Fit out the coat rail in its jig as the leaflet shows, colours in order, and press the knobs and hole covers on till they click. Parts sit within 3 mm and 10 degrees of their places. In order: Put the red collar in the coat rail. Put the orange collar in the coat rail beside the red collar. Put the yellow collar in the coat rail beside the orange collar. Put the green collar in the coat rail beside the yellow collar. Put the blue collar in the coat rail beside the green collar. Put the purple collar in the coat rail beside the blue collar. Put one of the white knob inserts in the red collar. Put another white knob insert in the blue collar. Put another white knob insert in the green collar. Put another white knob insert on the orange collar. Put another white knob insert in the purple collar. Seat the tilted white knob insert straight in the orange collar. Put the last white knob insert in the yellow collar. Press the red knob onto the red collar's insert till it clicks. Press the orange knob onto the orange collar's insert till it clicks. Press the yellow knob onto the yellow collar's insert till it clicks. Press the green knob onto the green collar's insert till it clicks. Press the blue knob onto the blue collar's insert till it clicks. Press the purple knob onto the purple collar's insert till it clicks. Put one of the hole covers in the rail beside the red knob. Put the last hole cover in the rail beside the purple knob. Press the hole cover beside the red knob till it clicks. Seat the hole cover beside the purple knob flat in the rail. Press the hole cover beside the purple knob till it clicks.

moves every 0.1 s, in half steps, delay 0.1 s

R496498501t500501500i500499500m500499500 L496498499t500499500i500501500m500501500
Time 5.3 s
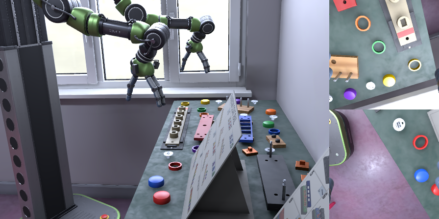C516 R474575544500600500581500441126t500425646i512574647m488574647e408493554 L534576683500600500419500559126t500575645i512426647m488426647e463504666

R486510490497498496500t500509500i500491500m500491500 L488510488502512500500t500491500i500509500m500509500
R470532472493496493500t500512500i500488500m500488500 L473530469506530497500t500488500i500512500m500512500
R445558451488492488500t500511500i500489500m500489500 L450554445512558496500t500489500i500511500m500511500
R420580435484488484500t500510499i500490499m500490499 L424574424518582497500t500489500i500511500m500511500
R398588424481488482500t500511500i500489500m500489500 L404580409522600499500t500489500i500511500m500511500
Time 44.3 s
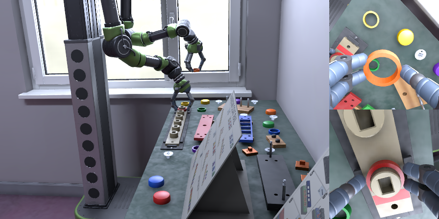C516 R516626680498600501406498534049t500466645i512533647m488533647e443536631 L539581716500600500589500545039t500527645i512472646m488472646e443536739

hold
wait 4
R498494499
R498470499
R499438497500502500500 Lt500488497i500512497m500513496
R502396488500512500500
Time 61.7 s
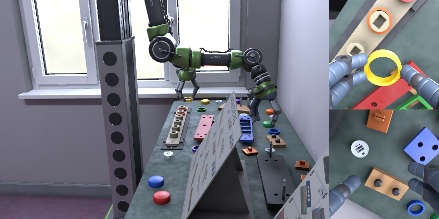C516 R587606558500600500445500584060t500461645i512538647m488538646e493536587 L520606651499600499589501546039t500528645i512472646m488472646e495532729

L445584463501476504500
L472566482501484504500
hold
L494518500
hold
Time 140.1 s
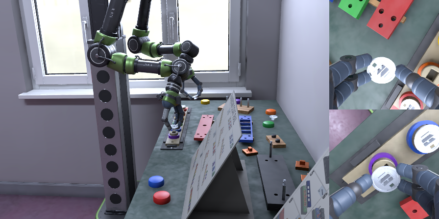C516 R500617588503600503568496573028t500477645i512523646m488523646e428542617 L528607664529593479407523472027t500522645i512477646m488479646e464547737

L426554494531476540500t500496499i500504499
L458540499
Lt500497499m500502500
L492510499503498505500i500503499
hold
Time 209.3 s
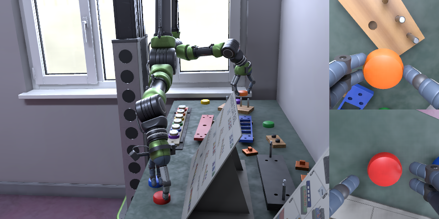C516 R486625473500600500473500596063t500459646i512539646m488540647e493547573 L594606670500600500598500522044t500531644i512471647m488470647e507551717

R499528502
R499516502
hold
hold
hold
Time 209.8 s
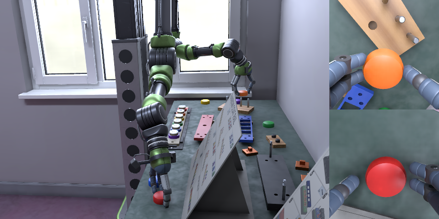C516 R486631473500600500473500596063t500459646i512539646m488540647e492546571 L594606670500600500598500522044t500531644i512471647m488470647e507551717

hold
hold
hold
R499496502
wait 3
Rt500505500i500495500m500495500 L497484501500498500500
L497466503500496500500
Rt500505500m500495500 L496444505500494500500
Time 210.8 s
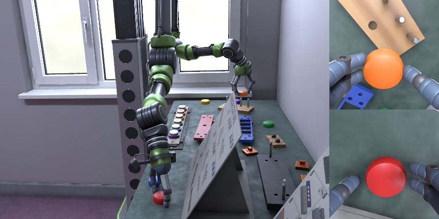C516 R486630473500600500473500596062t500460646i512539646m488539647e492546571 L594605670500600500598500522044t500531644i512471647m488470647e507551717

Rt500505500i500495500m500495500 L496430507500492500500
Rt500505500i500495500m500495500 L492422510500490500500
R500492500t500505500m500495500 L489418515500490500500
R501466498t500505500i500496500m500495500 L484420522500490500500
R503430497498498499500t500501500i500500501m500495500 L480422529500490500500
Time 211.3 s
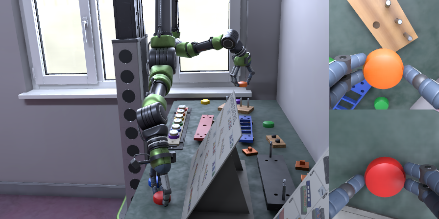C516 R486630473500600500473500596048t500467646i512532646m488532647e492546571 L593593671500600500596500527044t500531644i512471647m488470647e507551717

R506388500498494499500t500505499i500497500m500496499 L473432537500488500500
R512358508499488502500t500511497i500492498m500493498 L467442548500488500500t500487498i500512497
R517340525501482504500t500516495i500489497m500490497 L459458558499488502500
R522336541499478508500t500515496m500489498 L455472565499490502500
R526340561501474511500i500489498m500488498 L452486568501490503500
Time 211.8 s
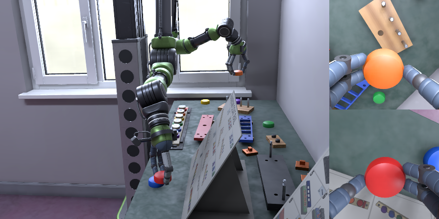C516 R488610473499600499468501595044t500469645i512531646m488530646e493548576 L588580679501600499594499534044t500531645i512471646m488470647e503551719

R528344575500470513500i500488498 L452494568502490501500
R531352591499464515500 L452502568502490501500
R533360602499460516500 L453508564500490500500
R538370614500456519500 L461514552500492500500
R543380622500452519500 L473516537500494500500
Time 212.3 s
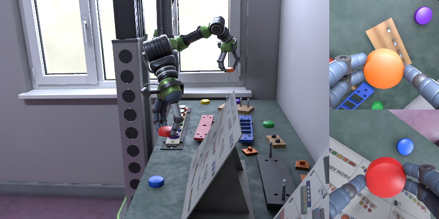C516 R493580487490599496449499586043t500470645i512531646m488530647e496550587 L579579692500600500591500541044t500531645i512471646m488470647e490547725

R556396629502446520500 L484514522500496500500
R572412632503440522500
R591436632505434523500
R606456631507430523500
R615482627509426522500
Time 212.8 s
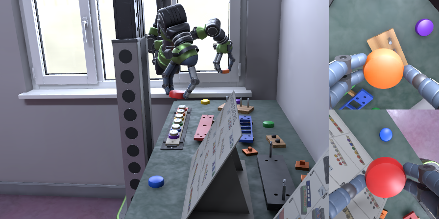C516 R505560512479597490423489562043t500470645i512531646m488530647e497552600 L575581696500600500590500543044t500531645i512471646m488470647e485545727

R623502624511422523500
R624524620511420523500
R626540616509420522500
R621552617510422520500
R617558622509422518500
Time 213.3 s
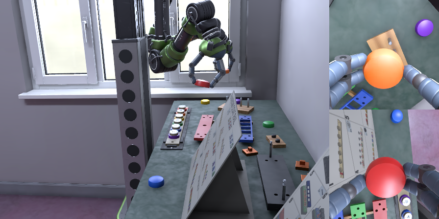C516 R528560535470594481405473516043t500470645i512531646m488530647e492551610 L575581696500600500590500543044t500531645i512471646m488470647e485545727

R609558627508422515500
R603554634506424513500
R594548641505424510500
R588544648506426508500
R576538656507426504500
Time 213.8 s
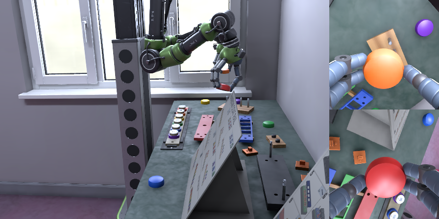C516 R550570559471591469414462467043t500470645i512531646m488530647e484550610 L575581696500600500590500543044t500531645i512471646m488470647e485545727

R566534661508428503500
R552528665511432499500
R540524670511434499500
R526520673513436498500
R513516675515436499500
